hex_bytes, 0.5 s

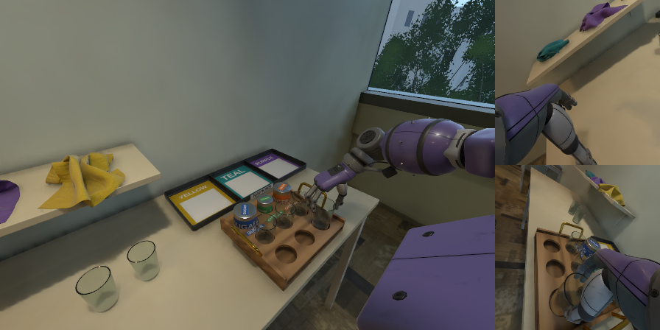R 234 413 477, 0 100 0, -100 0 -5, 55, tips 15 12 124, 24 82 126, 6 83 125, -10 42 56. L -534 318 -172, 0 100 0, 66 0 -75, 96, tips 15 12 123, 21 -106 124, 4 -106 125, -13 -107 122. Base. Head -41 29. Camera 1321, 0 49 87, 100 0 0

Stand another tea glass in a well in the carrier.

7FE7FE88F80080080094E800800800800800800800800800800800800800800800800800800000800800800800800800800800800800800800800800800800800
